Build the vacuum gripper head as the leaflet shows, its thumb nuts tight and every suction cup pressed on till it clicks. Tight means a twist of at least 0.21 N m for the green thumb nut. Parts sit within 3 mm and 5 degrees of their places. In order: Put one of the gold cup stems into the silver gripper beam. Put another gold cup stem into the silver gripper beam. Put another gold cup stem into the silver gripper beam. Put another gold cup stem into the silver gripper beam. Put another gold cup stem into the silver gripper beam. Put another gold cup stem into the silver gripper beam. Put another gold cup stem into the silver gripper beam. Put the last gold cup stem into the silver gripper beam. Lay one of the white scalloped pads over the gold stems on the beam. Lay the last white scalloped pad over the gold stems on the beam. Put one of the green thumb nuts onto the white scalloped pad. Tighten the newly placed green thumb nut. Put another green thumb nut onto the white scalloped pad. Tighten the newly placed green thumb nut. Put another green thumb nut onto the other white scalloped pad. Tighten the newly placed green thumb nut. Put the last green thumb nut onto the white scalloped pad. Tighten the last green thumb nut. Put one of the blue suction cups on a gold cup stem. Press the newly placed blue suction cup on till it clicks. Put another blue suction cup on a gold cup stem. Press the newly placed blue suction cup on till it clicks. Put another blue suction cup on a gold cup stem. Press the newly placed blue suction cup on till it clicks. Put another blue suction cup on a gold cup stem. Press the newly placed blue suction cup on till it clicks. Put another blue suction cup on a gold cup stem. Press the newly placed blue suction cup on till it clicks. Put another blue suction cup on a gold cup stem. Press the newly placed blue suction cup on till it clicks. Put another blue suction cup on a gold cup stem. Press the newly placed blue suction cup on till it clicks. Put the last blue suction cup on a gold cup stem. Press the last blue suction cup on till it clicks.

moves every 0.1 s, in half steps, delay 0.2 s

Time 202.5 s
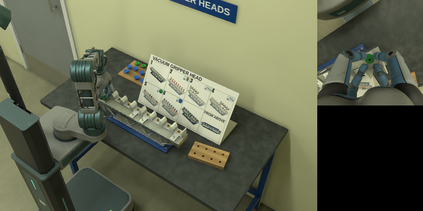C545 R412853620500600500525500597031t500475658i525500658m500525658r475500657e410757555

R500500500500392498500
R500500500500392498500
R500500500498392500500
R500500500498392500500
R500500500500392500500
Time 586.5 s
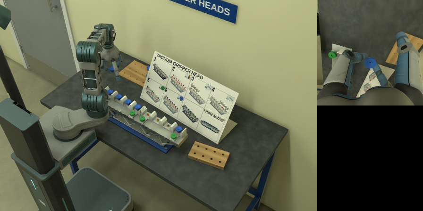C545 R424840656501600501591499542023t500479656i598500656m500521657r402500656e412757589

R558490411
R560490412
R562490410
R560490410498498500500
R560492410
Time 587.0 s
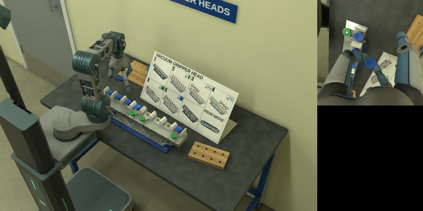C545 R439837632500600500590500543022t500479656i598500656m500521657r402500656e412756569

R560494412
R561496414e495500460
R565498417500498500500
R569502420
R570506424
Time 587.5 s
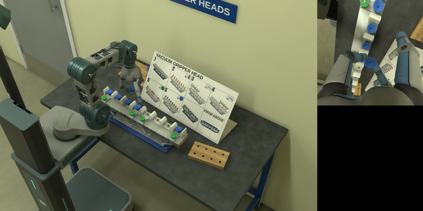C545 R455836609500600500590500545022t500479656i598500656m500520657r402500656e409756556

R562512434
R551518445498500498500
R535530464
R520542479
R511546488
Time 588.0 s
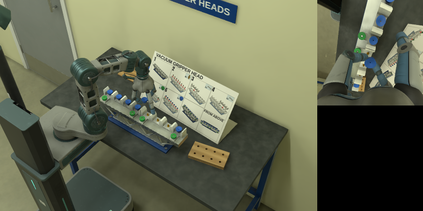C545 R471839591500600500589500546022t500479656i598500656m500520657r402500656e412756553

R505546493
R501540496
R500534498
R500528498
R498526500
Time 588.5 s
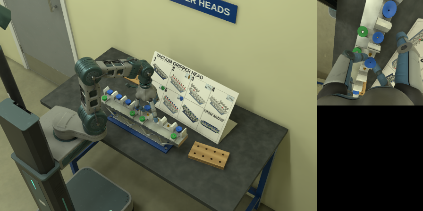C545 R473850588500600500589500545022t500479656i598500656m500520657r402500656e416757555

R498516500
R500506502
hold
hold
hold
R500500500t500519490m500468480
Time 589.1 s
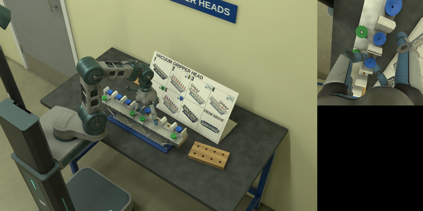C545 R473855588500600500589500545022t500479656i598500656m500520657r402500656e418757556

R500502500t500521489m500466478
R500504500m500466477
R500506500
hold
hold
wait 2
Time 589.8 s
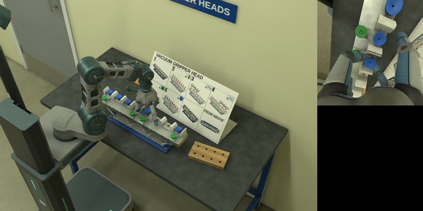C545 R473856588500600500589500545022t500479656i598500656m500520657r402500656e418757556

hold
hold
hold
R500502500
R500506500
R500506500
R500506500
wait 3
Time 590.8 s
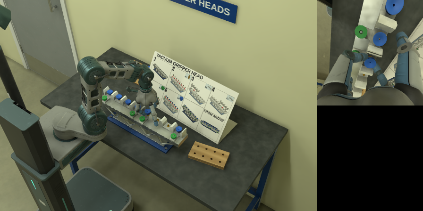C545 R473856588500600500589500545022t500479656i598500656m500520657r402500656e418757556

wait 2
R500504500
R500506500
R500508500
R500510500
hold
R500510500
hold
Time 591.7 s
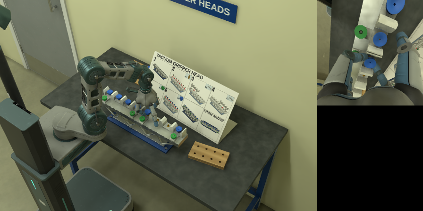C545 R473857588501600500589500545022t500479656i598500656m500520657r402500656e419757557

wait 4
R500502500
R500500500t500516492m500474485
R500498500t500506498m500491496
R500496500t500499500m500501500
R500494502t500497500m500503500
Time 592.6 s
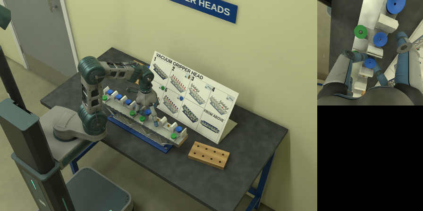C545 R473857588500600500589500545022t500479657i598500656m500520657r402500656e419757557

R500490502t500495499m500504499
R500482502m500503499
R500478502t500498500
R500478502i509500495m500502500r491500495
R500480500t500503501i526500482m500497501r474500482
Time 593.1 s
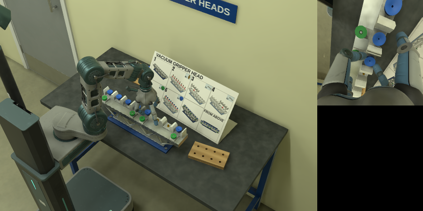C545 R473855589500600500589500545032t500473656i598500656m500525657r402500656e418757556

R500484500t500503501m500497501
R500490500t500503501
R500496500t500504500m500496500
Rt500502499m500497499r498500498
Rt500507497i499500501m500488495r503500503
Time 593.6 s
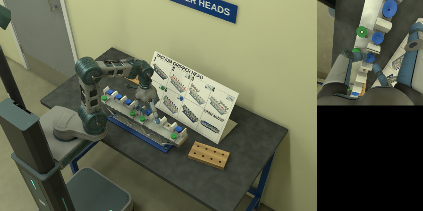C545 R473851589500600500589500545028t500476658i622500639m500523657r377500639e416757555

Rt500504500i501500500m500496500r499500500
hold
Rt500501502m500500503
Rt500504500m500498501
Rt500505500m500496500
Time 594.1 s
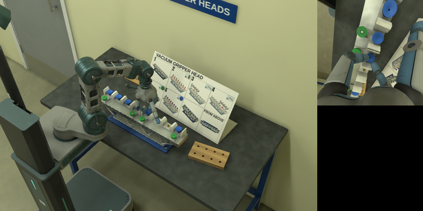C545 R473851589500600500589500545016t500482657i624500638m500517657r376500638e416757555

Rt500505500m500495500
Rt500504500m500495500
Rt500505500m500495500
Rt500505500m500495500
Rt500505500m500495500
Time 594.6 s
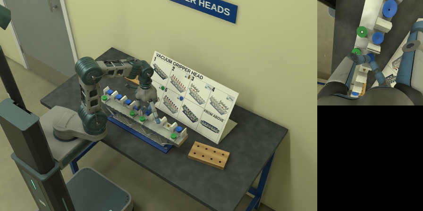C545 R473851589500600500589500545004t500488657i624500638m500511658r376500638e416757555

Rt500504497i499500501m500493496r501500500
Rt500513492i497500503m500479487r503500503
Rt500521486i493500506m500468477r507500506
Rt500523485i493500506m500466474
Ri493500506r507500505
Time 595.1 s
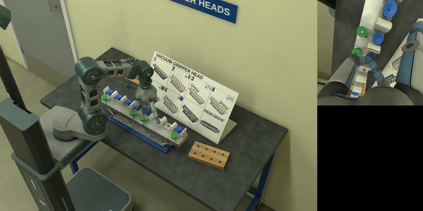C545 R473851589500600500589500545000t500493656i623500639m500506657r378500639e416757555

R500502500i493500505m500467474r507500505
R500504500i493500505r507500505
R500506500i493500505r507500505
R500506500i493500505r507500505
R500506500i493500505r507500504
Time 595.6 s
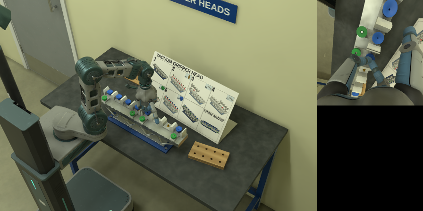C545 R473851589500600500589500545000t500494656i612500648m500506657r388500648e416757555

R500508500i496500502r507500504
R500510500i500500499r506500503
R498510498i504500498r506500503
R498514498i502500498r506500503
R498516498i497500502
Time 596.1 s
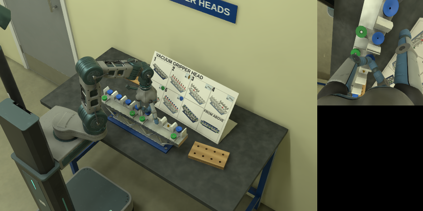C545 R473853589501600500589499545000t500494656i606500652m500506657r397500653e417757556

R498518498i497500501
R498520498i496500502
R498522498
Ri495500502
Ri495500502
Ri495500502
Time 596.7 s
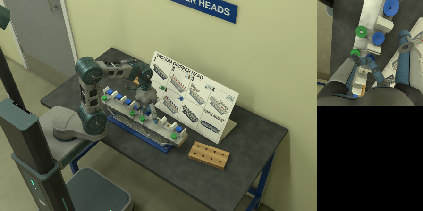C545 R473853589501600500589499546000t500494656i604500653m500506657r402500656e417757556

Ri496500502
Ri498500501
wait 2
R498508498
R498494498
R500478498
R500464500
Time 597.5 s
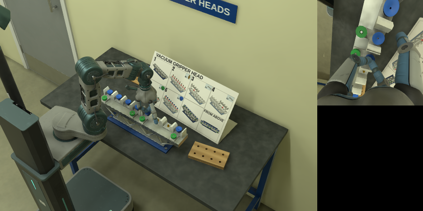C545 R473853589501600500589499546000t500494656i597500656m500506657r402500656e416757556

R495462503
R491464506500498500500e488498488
R480462517500492500500e484498487
R464460526500486500500
R447460545500482502500
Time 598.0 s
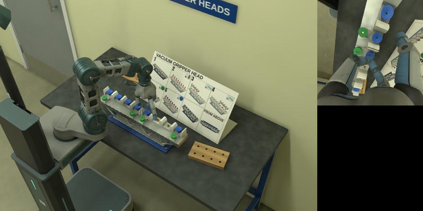C545 R472845589501600500589499546000t500494656i597500656m500506657r402500656e413756554

R434466558500482502500m500468475
R428480566500482502500t500515490i507500497m500476482r493500496
R426494569500480500500t500503497i515500492m500492494r483500490
R423500571500480500500t500495501i520500488m500505500r480500487
R423502571500482502500t500493501m500508501r485500490
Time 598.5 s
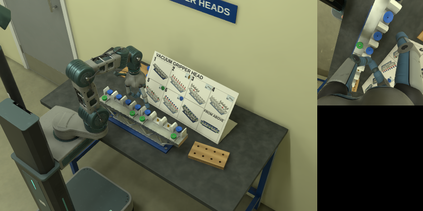C545 R458836601501600500581500558000t500494656i598500655m500506657r402500655e407756552

R426502569500482502500t500492501i512500491m500510501r488500491
R426502569502482502500t500494501i508500493m500507501
R429502572502482502500r494500495
R432504577500480502500t500494500i504500496m500506500
R441508584500478502500t500494500m500506500
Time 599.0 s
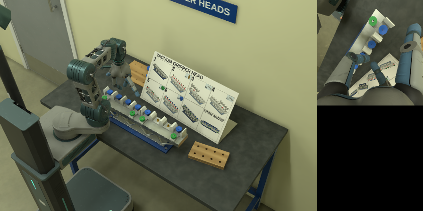C545 R438836619501600500570500571011t500485657i620500642m500515657r379500641e408757555

R450510590502474500500
R462512592502472500500t500494500m500506500
R471516596502470500500t500494500m500506500
R481520598500470500500t500492500m500508500
R489522598502468500500
